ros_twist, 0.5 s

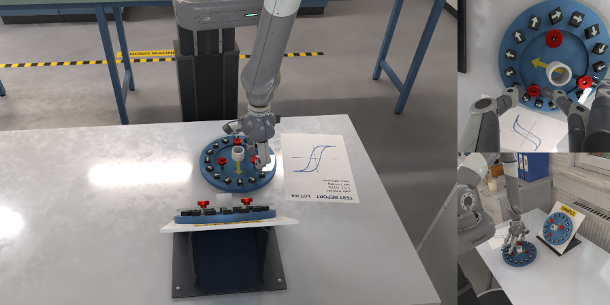R 378 69 796, 0 1 -100, -99 -12 0, 33, tips 0 -30 176, 30 123 159, 0 27 178, -30 124 157. Base. Camera 1176 -184 1600, -71 15 -69, 20 98 1

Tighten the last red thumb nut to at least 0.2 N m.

twist: {linear: {x: -0.001, y: 0.000, z: 0.000}, angular: {x: 0.00, y: 0.00, z: 0.00}}
gripper: {position: 0.024}
thumb: {thumb_x: 0.000, thumb_y: 0.009, thumb_z: 0.000}
index: {index_x: 0.000, index_y: 0.000, index_z: 0.000}
middle: {middle_x: 0.000, middle_y: -0.008, middle_z: 0.000}
ring: {ring_x: 0.000, ring_y: 0.000, ring_z: 0.000}
cmd_vel: {linear: {x: 0.000, y: 0.000}, angular: {z: 0.000}}
